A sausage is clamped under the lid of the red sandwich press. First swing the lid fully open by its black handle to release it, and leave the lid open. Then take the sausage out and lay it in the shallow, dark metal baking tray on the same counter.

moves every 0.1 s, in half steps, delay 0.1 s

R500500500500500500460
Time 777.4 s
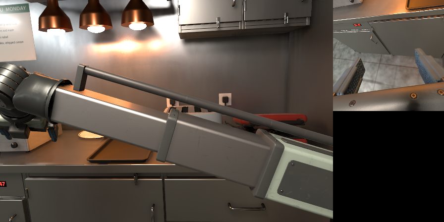C510 R415539399471561574596517523094e455512355

R515500506497502502460
R535498516492506509460
R565496528485512514460
R588494538480516520462
R604494546477520523500
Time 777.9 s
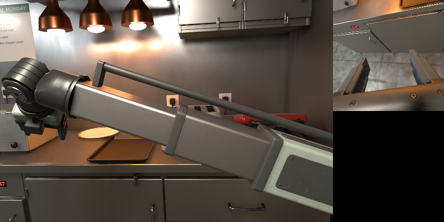C510 R424538404471564571595526515070e462510359

R612494547474522525500
R612492547474522525500
R615492550475522527500
R612492550475520527500
R616492552474520525500
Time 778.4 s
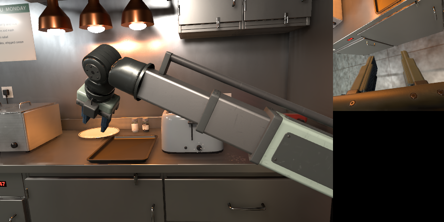C510 R454537416467572561587549489046e491506374

R613492551474522525500
R612492550474522525500
R615492550474522525500
R612492550476522524500
R616490552478522524500
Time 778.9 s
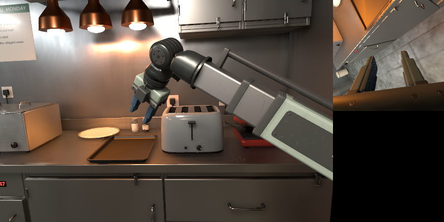C510 R488534431459577549566562457046e530503393

R613494551480522520500
R616496552487524513500
R620498556495526506500
R617500556500526500500
R618504558500526497500
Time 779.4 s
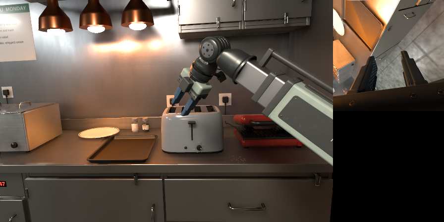C510 R519533445461577550547563438046e557503403

R618506555502524499500
R620508556502524499500
R618512555502526499500
R617514556500526497500
R617518553500526497500
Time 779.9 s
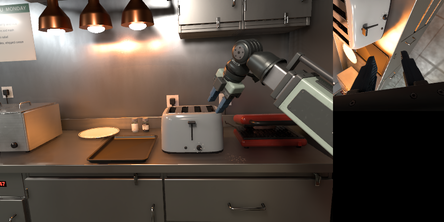C510 R551536460473577557532563429046e578506410

R618520555500526497500
R617522553502526499500
R618526555502526499500
R618528555500526497500
R616528555500526497500
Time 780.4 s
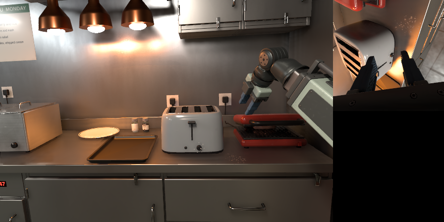C510 R583542474487577562515563424046e597511419

R616532555500526497500
R617536553502526499500
R612536550502524499500
R605534548500522497500
R585528541499518498500
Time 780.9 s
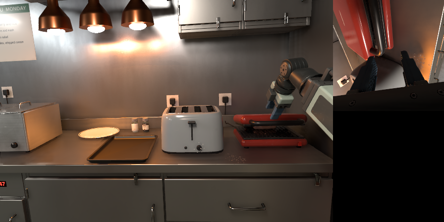C510 R613551487501577563498563423046e615519429

R562520528499514498500
R539514518500510497500
hold
hold
R501502504
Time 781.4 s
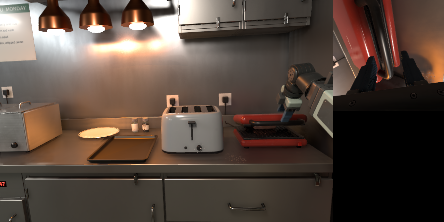C510 R622554491506577563492563423046e620521432

R504514522
R509530541
R510546555
R509554557500500500472
R507552548
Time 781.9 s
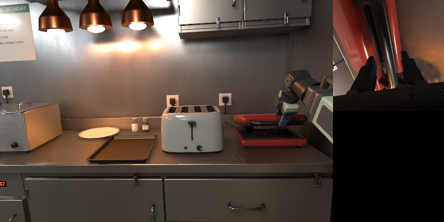C510 R624563502506577563493563423046e621528442

R505538532
R502518516
hold
hold
hold
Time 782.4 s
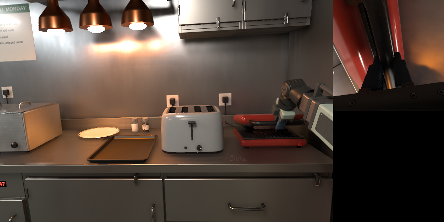C510 R624568506506577563493563423022e622532446

R501482504
R500462510503500500500
R502436519506500501500
R503420530508500501500
R505408542510500500500
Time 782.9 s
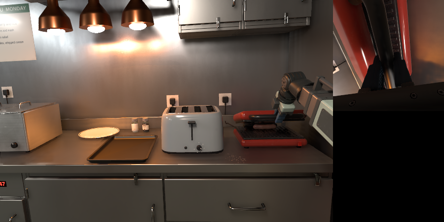C510 R625556509506576564493564424022e622522449

R505406552512502499506
R506406564512502499500
R507410571512502499500
R507414578512500499500
R508420582512500499500
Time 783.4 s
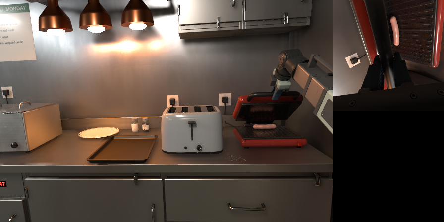C510 R626533525507571570493570429022e623504462

R507426588510500500500
R508434592510500500500
R508440595510500500500
R509446599509500498500
R509456599512500499500
